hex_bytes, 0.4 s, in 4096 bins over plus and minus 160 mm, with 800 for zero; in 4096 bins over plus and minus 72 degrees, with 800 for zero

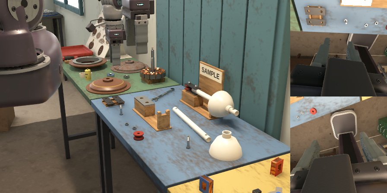R -27 199 924, 0 100 0, 27 0 -96, 94. L -120 339 1305, -1 100 -1, 27 0 -96, 40. Camera 1368, -1 35 94, 100 2 0

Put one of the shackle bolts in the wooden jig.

80080080080080080000089D8FBBE9800800800929
